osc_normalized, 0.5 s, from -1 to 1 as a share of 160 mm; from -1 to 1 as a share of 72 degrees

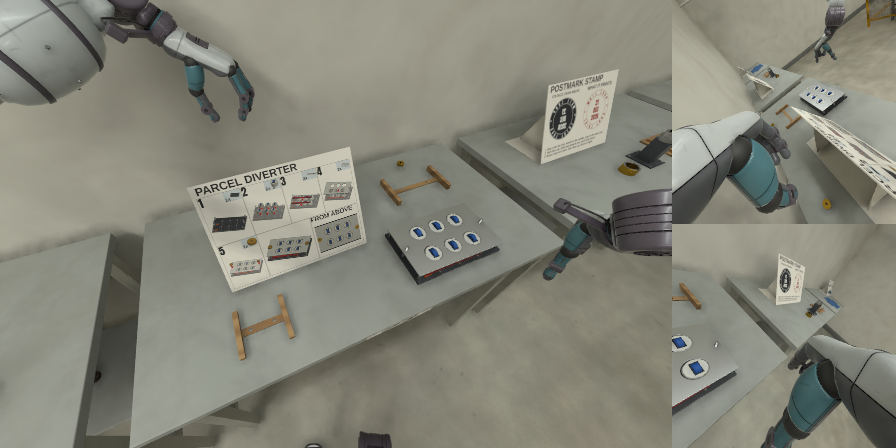R 491 -504 168, 0 -1 -100, 72 -70 0, 85, tips 21 -14 152, 22 129 153, 8 54 93. L 735 294 364, 1 0 -100, -29 96 0, 42, tips 22 -26 153, 34 -89 154, 9 -89 154. Base. Head 3 50. Camera 144 5 661, 64 3 -77, 4 -100 0

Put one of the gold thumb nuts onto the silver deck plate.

[0.000, 0.000, 0.000, 0.000, 0.000, 0.000, -0.43, 0.000, 0.000, 0.000, 0.000, 0.000, 0.000, 0.000, 0.000, 0.000, 0.000, 0.000, 0.000, 0.000, 0.000, 0.000, 0.28, 0.000, 0.000, 0.000, 0.000, 0.000, 0.000, 0.000, 0.000, 0.000, 0.008, 0.104, -0.018, 0.000, 0.000]
